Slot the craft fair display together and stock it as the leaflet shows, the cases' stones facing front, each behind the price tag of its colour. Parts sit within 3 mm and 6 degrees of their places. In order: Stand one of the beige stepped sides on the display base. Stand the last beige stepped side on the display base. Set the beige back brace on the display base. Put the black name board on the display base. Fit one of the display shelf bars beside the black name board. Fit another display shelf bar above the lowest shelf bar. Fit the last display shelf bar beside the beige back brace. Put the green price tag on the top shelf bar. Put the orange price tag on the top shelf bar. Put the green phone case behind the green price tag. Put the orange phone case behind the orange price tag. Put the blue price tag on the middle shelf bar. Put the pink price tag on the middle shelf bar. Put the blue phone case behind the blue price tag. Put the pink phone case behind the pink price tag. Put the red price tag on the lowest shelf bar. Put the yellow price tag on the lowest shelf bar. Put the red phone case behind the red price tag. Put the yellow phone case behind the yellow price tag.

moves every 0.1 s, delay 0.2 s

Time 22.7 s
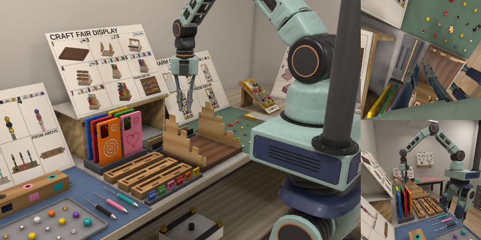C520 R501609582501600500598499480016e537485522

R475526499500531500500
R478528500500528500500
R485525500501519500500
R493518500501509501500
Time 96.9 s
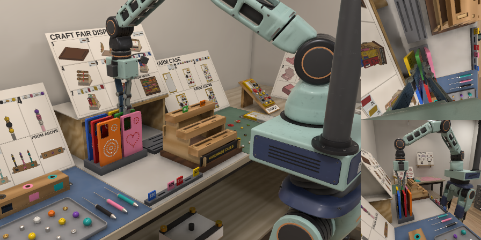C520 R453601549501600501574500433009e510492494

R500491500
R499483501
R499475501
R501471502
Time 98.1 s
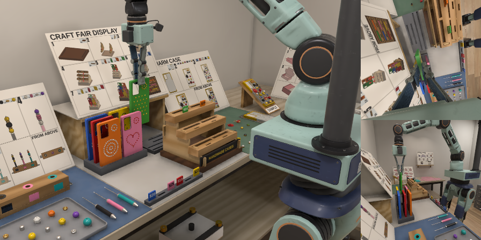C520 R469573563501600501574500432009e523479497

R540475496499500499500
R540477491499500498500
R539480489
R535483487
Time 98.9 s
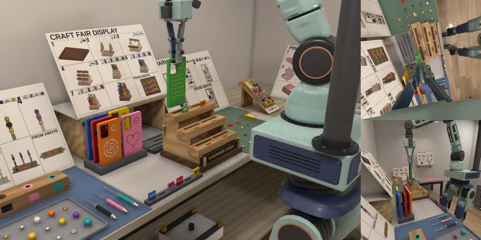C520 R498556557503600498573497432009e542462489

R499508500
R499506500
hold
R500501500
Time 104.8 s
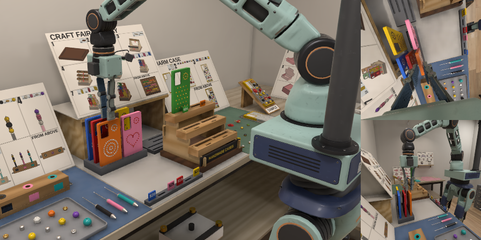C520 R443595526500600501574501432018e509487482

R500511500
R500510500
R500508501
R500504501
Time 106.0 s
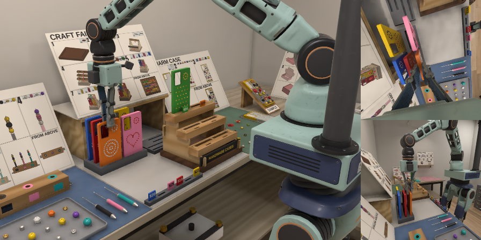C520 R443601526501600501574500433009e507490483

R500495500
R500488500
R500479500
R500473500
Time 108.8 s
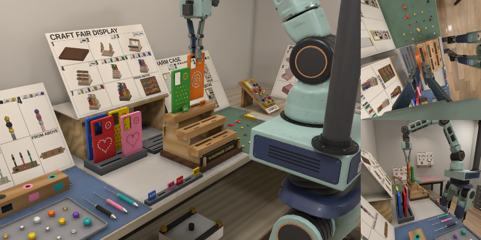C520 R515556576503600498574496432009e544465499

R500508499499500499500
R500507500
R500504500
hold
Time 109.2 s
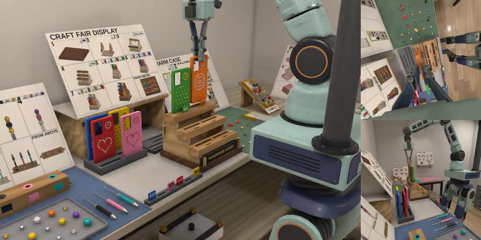C520 R516558574504600497574495432009e545464497

hold
hold
R500500500
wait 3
R500501500
R499502500501500500500
R499504500
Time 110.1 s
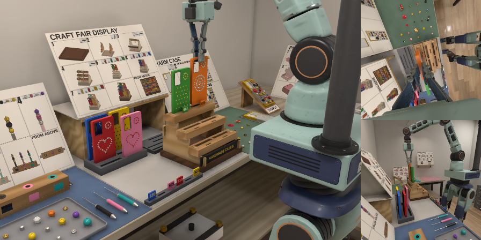C520 R516559574504600497574495432009e545464498

R500505500
R500507500
R500508500
R501509500
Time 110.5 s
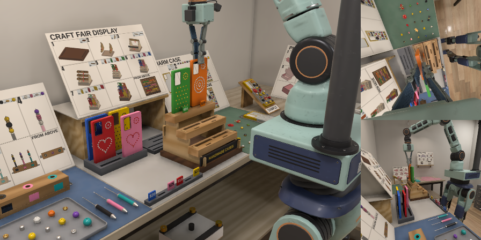C520 R516561574504600498574496432009e545464497

R501510499
R501509499
R500507500
hold
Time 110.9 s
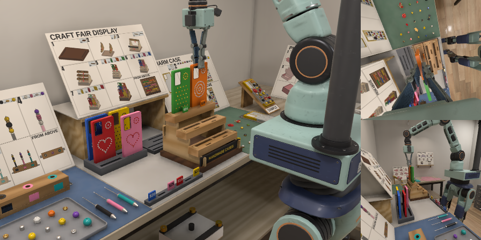C520 R516565574504600498574496432009e544465498

hold
R500502500500500500514
R500502500500500500513
hold
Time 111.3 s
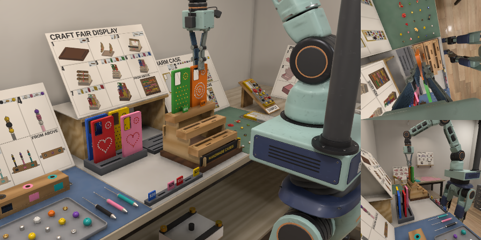C520 R516566574504600498574496432009e544465499

hold
R500497499
R500486500
R500475498
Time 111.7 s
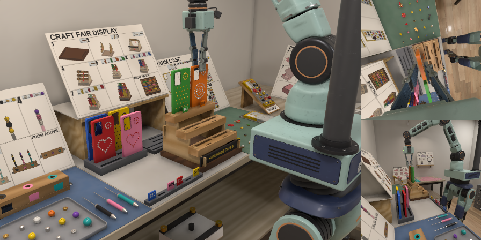C520 R516566574504600498574496432022e544465499

R499476490
R498485480
R496495471
R494502466
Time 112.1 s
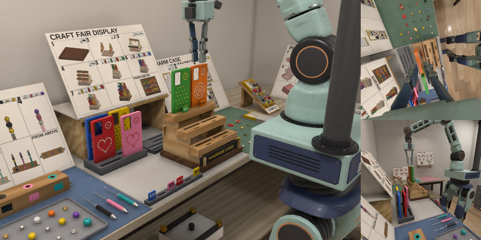C520 R516557569504600498574496432022e547461494

R493508463
R491514461500500501500
R489519461
R487522462
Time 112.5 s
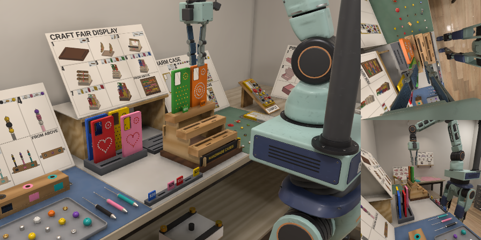C520 R513559556504600498574496432022e551458487

R485526462
R485528461500500501492
R485530460
R484530461
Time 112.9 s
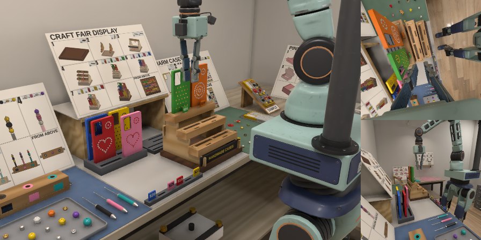C520 R507570539503600499574497432022e553456481

R484531462500500501500
R484532461
R484532461
R483533461500500501500
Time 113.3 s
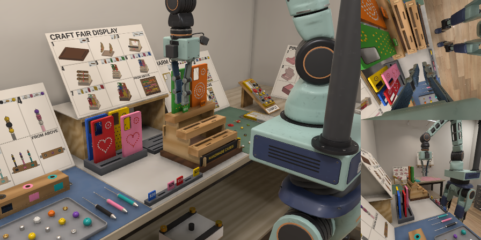C520 R500583522502600499574498432014e550457478

R483533462e477509489
R484532462500500502500
R485531463
R485531464
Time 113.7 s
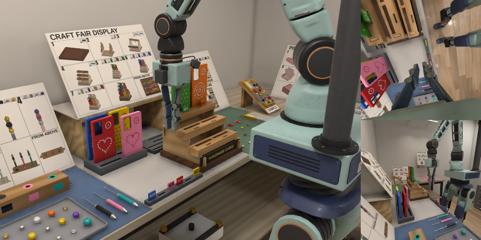C520 R493598505501600500574499432014e541460474

R484531465500499501500
R485530466
R486529468500500501500
R487527471
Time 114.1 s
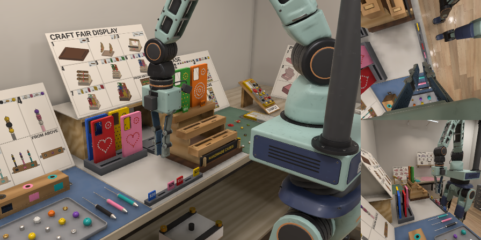C520 R486612490500600500574501433014e529466469

R489525475500500501500
R492522480
R495517489
R498512496
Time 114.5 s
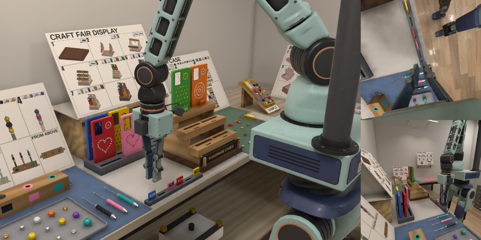C520 R480623478499600501574501433014e519474463

R500508500
R500505500
R500502500
hold
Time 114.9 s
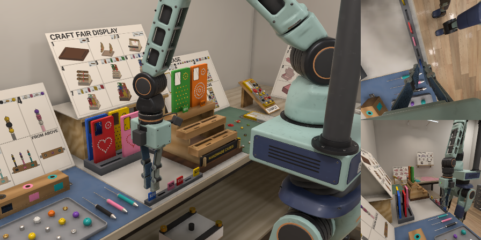C520 R480628476499600501574501433014e515478462

hold
R500501500500501500500
R499503500500502499500
R499505500
R499508500
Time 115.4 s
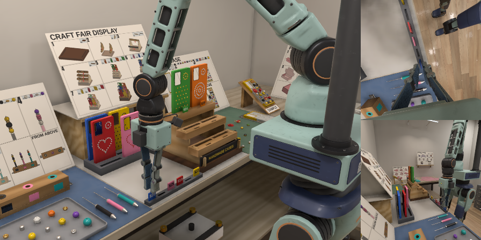C520 R480629476499600501574501432014e515479463

R500509500
R500509500
R500506499
R500504500
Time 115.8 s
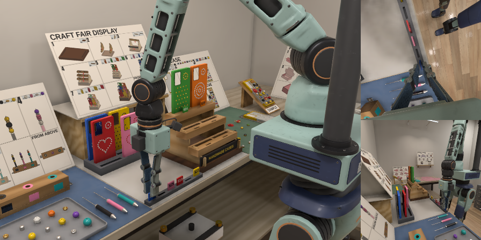C520 R479633476499600501573501432014e512482463

R500502500
hold
hold
R500500500500500500486
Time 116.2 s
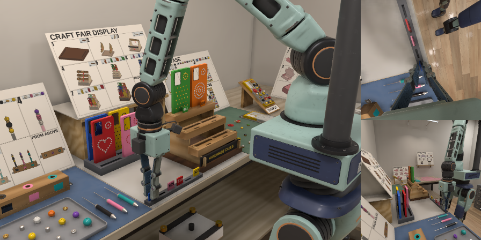C520 R479634476499600501573501432014e511483463

hold
hold
hold
hold
hold
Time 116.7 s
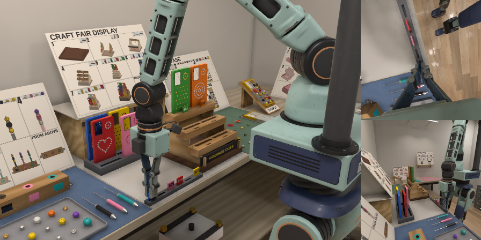C520 R479634476499600501573501432003e511483463

R500495500
R500486500
R504479506
R509477516
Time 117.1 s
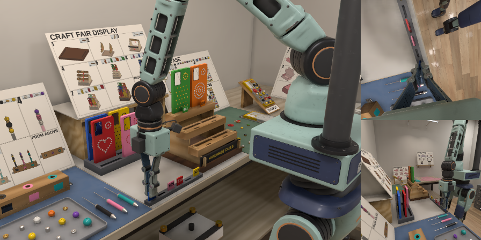C520 R479632476499600501573501432003e512482463

R514478527
R518478535
R521479539
R522479542500500499500
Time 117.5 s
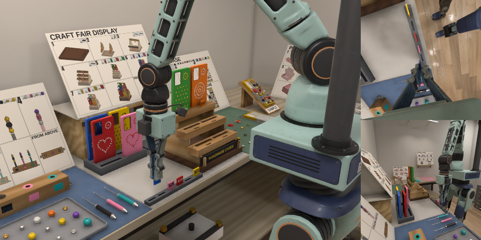C520 R485621486499600500573501432003e521473468

R523480545
R523481545
R523481545
R523482546501499499500
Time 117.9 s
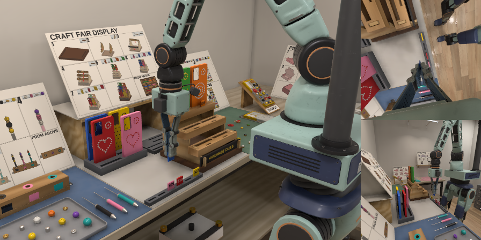C520 R495612505499600500573500432003e530466478

R523483546
R522484546
R521485544
R519488542
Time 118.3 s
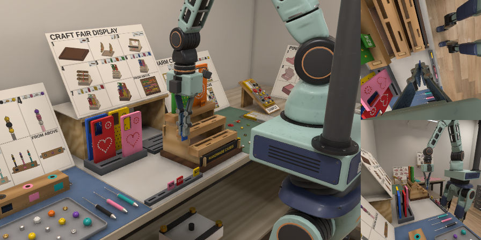C520 R505605525500600500574500433003e538463485

R517491539501500500500
R514495532
R509500522
R504505510
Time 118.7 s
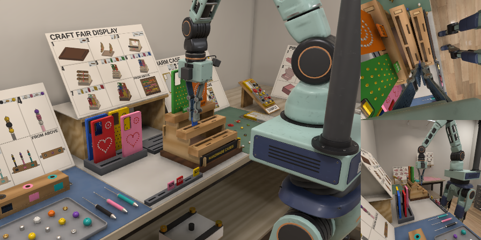C520 R512601540500600500574500432003e541463491

R501508502
R500506500
R500504499
hold
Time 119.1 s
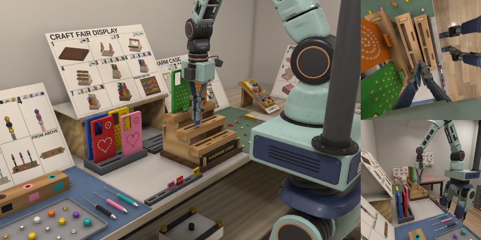C520 R514603544500600501574500433003e541465494

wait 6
R499501500
R498502500501501500500
R498503500
R500503499
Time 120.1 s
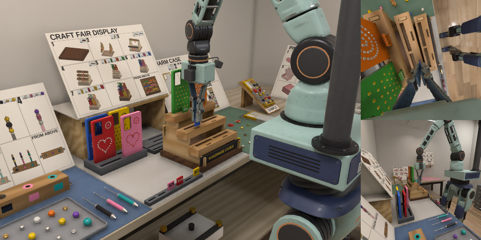C520 R514604544500600501574501432003e540465494

R500502499
R500502500
R500504500
R500506500
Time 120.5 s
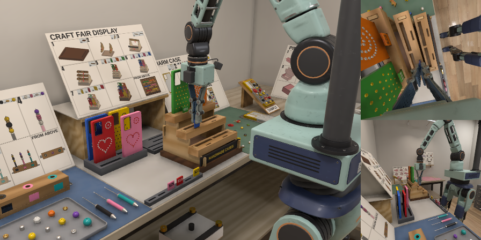C520 R514605544500600502573501432003e539466495

R500507500
R500507501
hold
R500501500
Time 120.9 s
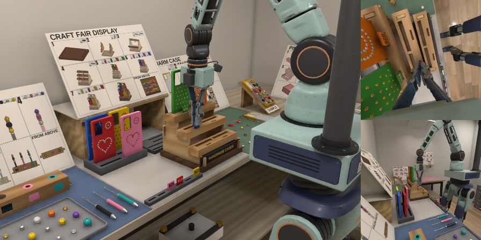C520 R513607544500600502573501432003e538467496

hold
hold
hold
R500502500500500499514
R500502500500500499508
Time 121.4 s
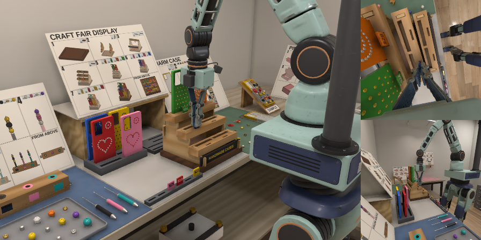C520 R513608544500600502573501432003e538467496

hold
hold
R500492500
R500481500
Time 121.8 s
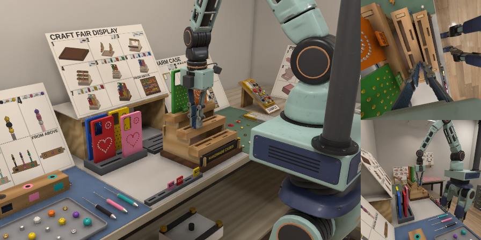C520 R513608544501600502573500432014e537467496

R498478494
R494485484
R491496475500500500500
R488505468
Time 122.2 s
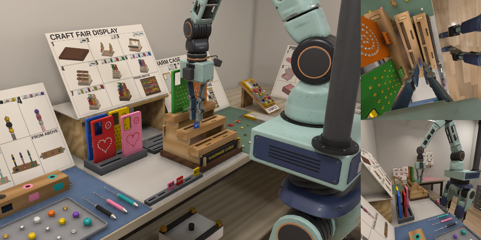C520 R512601541501600502573501432014e541463491

R486511464
R485515461499499500500
R484519458
R484521457500499501500
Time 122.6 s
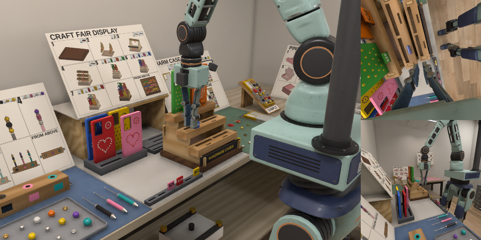C520 R507604528501600502573501432014e540463486

R484521457
R484522458
R485522460
R486522462
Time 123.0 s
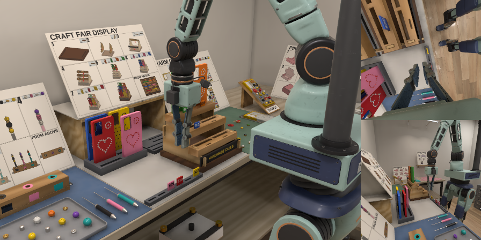C520 R499614507500600502574502433014e530467478

R487521466499499501500
R489520471
R493517480
R497513491
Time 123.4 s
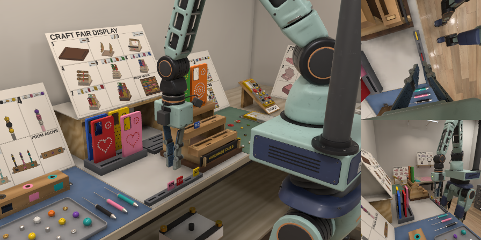C520 R493624493500600502575501434014e522472473

R499510498
R500506501
R500503500
hold
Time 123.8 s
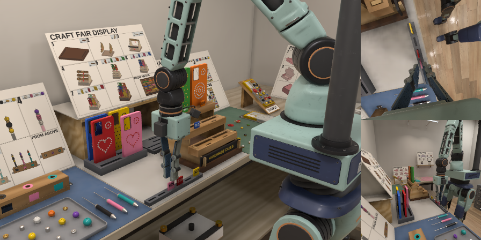C520 R493628490499600502575502434014e518475473

hold
hold
R499501500499501500500
R499503499
R500506499
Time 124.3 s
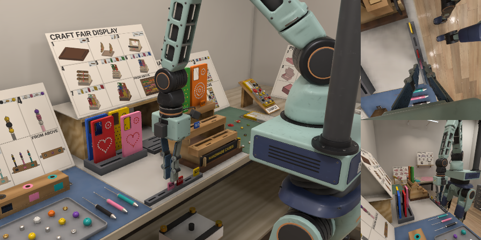C520 R493629490499600501575501434014e518476474

R500508499
R500509500
R500509500
R500507500
